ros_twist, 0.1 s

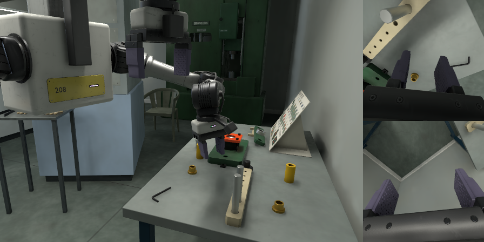R 504 -125 1258, 0 0 -100, 30 96 0, 94. L 498 145 1003, 13 8 -99, -64 -76 -14, 42. Base. Camera 791 -517 1288, -50 82 -26, 85 52 1

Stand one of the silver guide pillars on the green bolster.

right_twist: {linear: {x: 0.000, y: 0.000, z: 0.000}, angular: {x: 0.00, y: 0.00, z: 0.00}}
right_gripper: {position: 0.094}
left_twist: {linear: {x: 0.197, y: 0.057, z: 0.000}, angular: {x: -0.17, y: 0.28, z: 0.51}}
left_gripper: {position: 0.042}
cmd_vel: {linear: {x: 0.000, y: 0.000}, angular: {z: 0.00}}
